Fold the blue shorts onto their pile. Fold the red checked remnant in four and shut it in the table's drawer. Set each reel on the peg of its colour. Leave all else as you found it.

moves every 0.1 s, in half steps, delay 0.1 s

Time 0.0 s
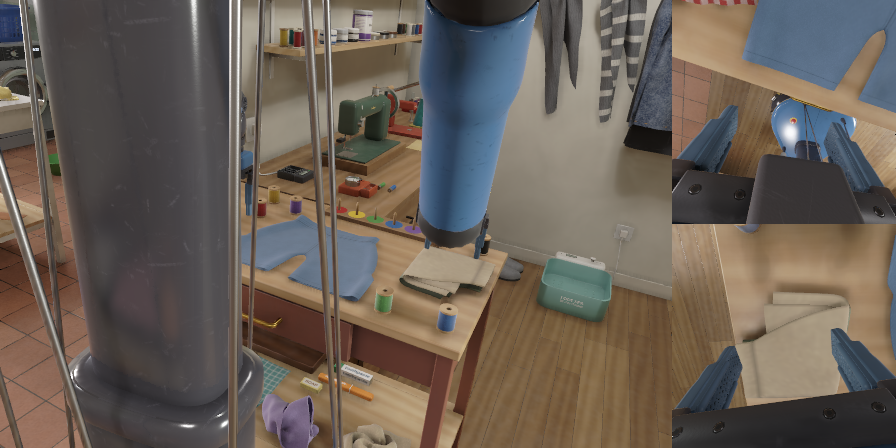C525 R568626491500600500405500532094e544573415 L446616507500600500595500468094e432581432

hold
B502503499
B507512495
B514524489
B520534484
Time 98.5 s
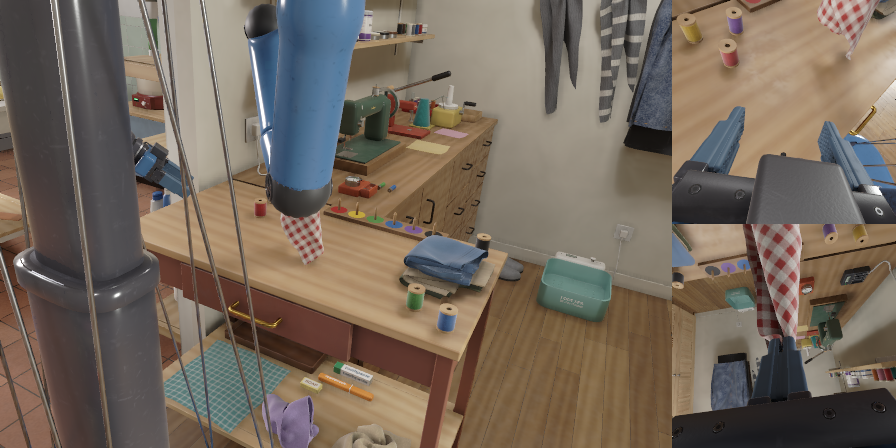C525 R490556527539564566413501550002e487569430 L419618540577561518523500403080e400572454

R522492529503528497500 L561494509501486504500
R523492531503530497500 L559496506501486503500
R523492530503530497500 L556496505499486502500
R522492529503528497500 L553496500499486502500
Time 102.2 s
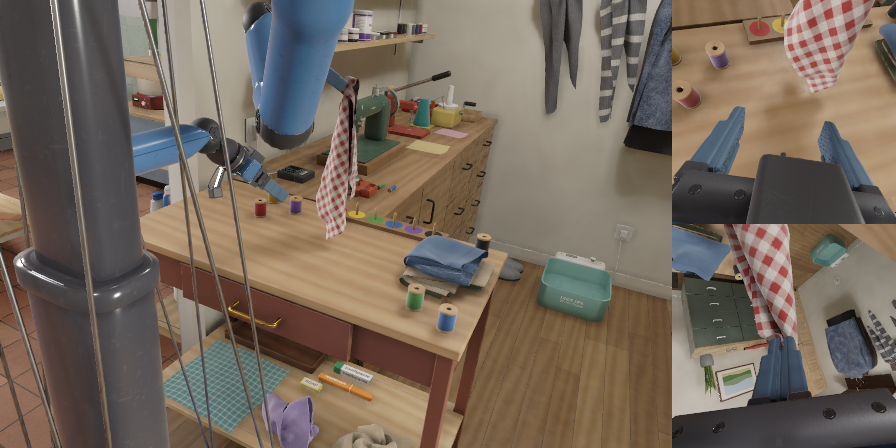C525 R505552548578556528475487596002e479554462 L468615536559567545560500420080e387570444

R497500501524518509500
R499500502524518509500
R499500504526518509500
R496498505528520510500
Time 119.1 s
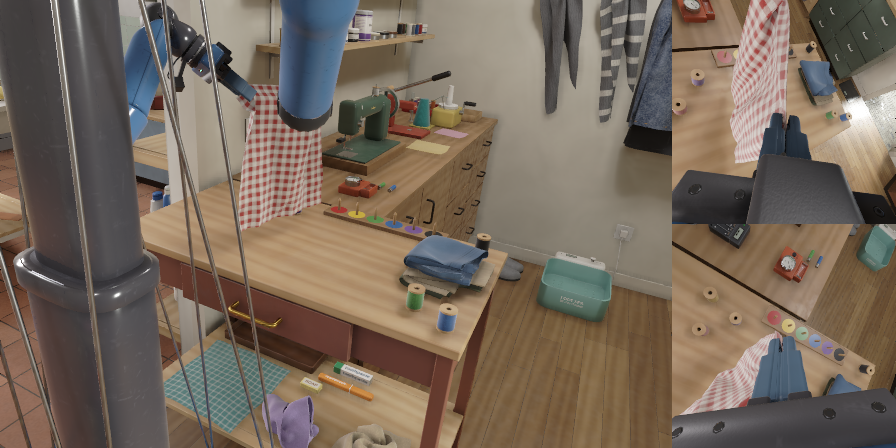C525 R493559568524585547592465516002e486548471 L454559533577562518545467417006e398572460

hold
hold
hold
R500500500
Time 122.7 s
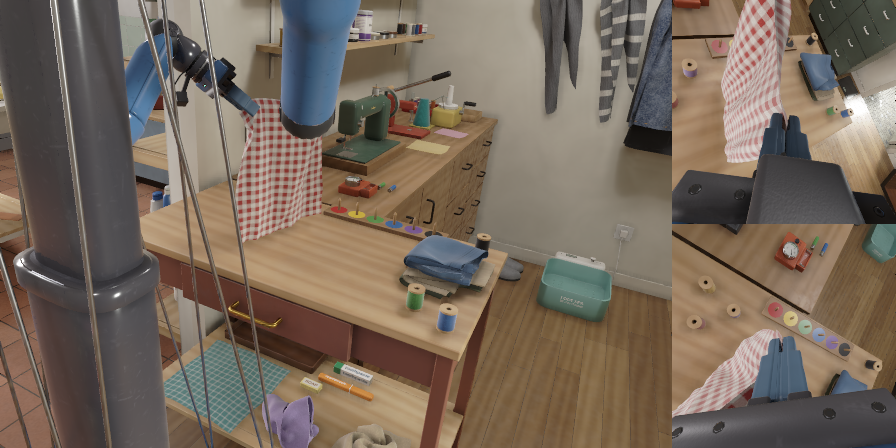C525 R495568565523587544593467516002e488550468 L457568531576563515545465418006e397572455

R519540477494502504500 L520540480494500504500
R523536472494504504500 L526536473494500504500
R530534464494504504500 L532534465492502506500
R539532456495506507500 L536532458490502505500
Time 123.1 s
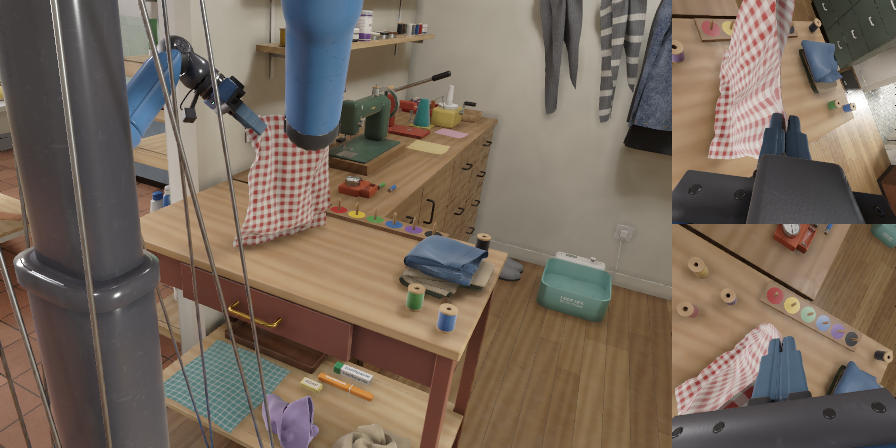C525 R499577560521589539594471515002e491554464 L462577525575565511545462419006e395571450

R544532454495506507500 L542530453491500507500
R545530452494506504500 L543530452491502507500
R542530453494506504500 L539532455491502507500
R538530458494506506500 L539530456491500507500
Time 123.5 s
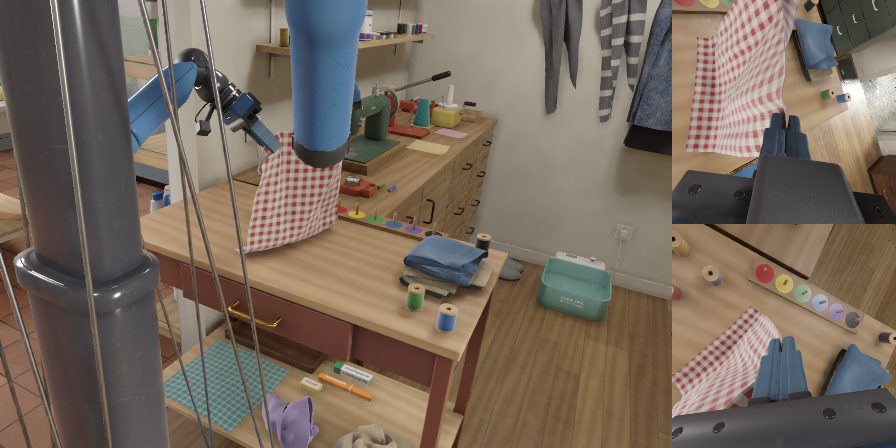C525 R510585548519592535596476511002e496560454 L472585514570571504547459422006e391571448

R537532462494506504500 L536530460492500506500
R534532463496506505500 L534532465494500506500
R533536461494506504500 L532534463494502506500
R535536461494506504500 L534536465495500509500
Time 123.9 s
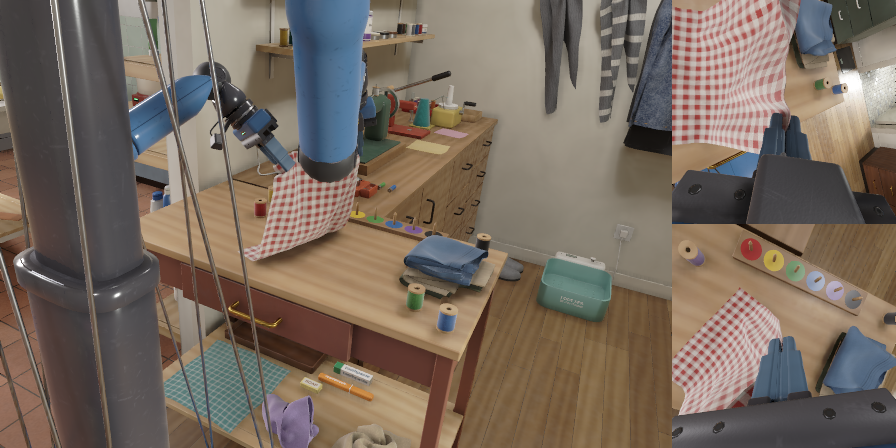C525 R517591541517594531598480508002e498563449 L479591506567574501549456425006e389571449

R535536461494506506500 L537534462492502506500
R534534463494506506500 L534536463493500508500
R534534465494506504500 L532534465494500506500
R529532466494506504500 L529532466494502506500
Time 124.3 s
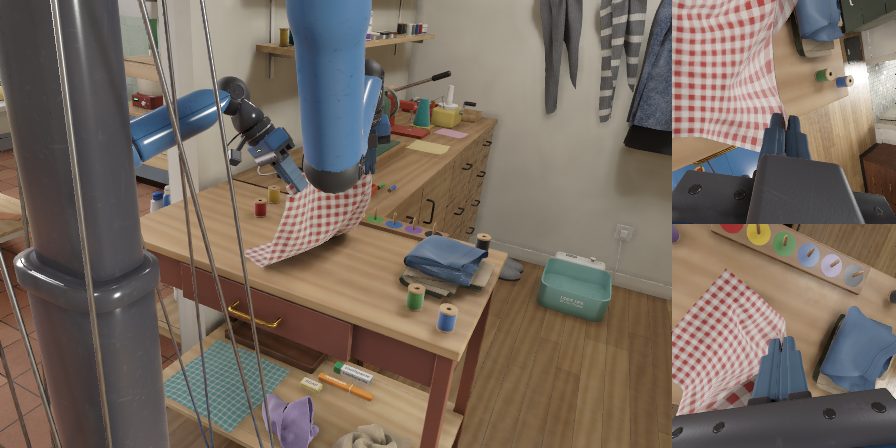C525 R525599533514596526599484505002e500565443 L487599498563578496551456426006e388571452

R525528471496506505500 L523528470495502509500
R521524476497504503500 L521524478495500507500
R517520481497504501500 L517520481
R514512486497502501500 L514514486497500503500
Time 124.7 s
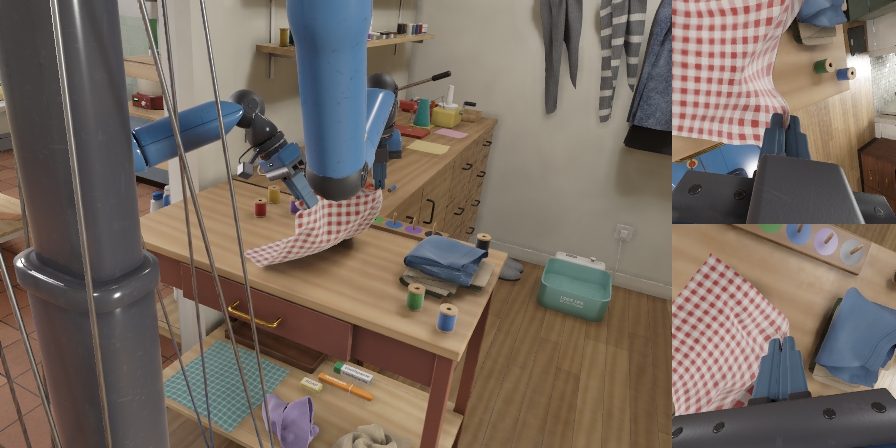C525 R530605526512597522599487502002e502567439 L492605492559580493552455427006e390571455

R507506492
L501500498
hold
hold
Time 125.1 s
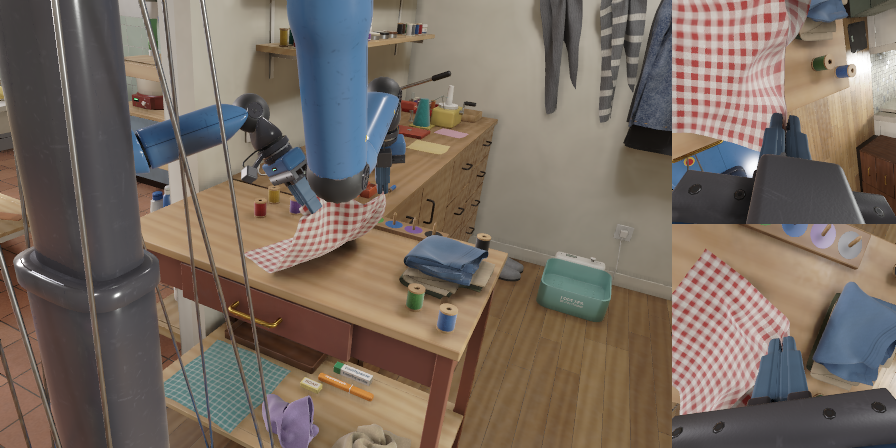C525 R531606525512597521599488501002e502567438 L493607490559580490551454427006e391572456

hold
hold
hold
hold
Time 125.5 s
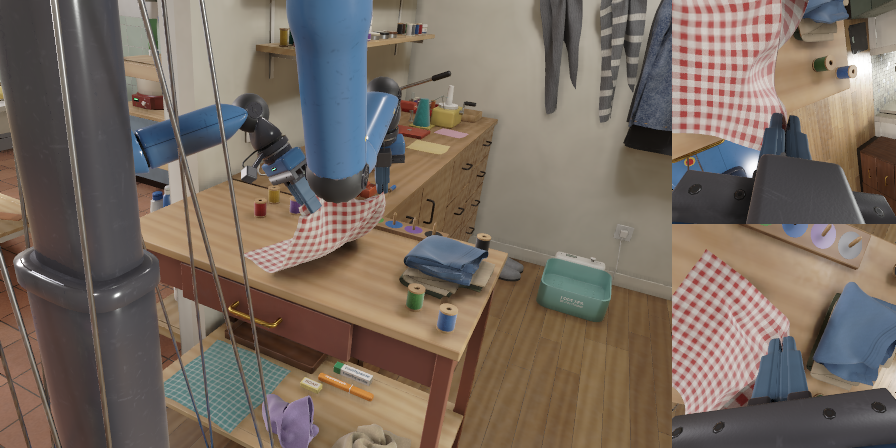C525 R531606525512597521599488501002e502567438 L493607491558581492553455428006e391572455

hold
hold
hold
hold
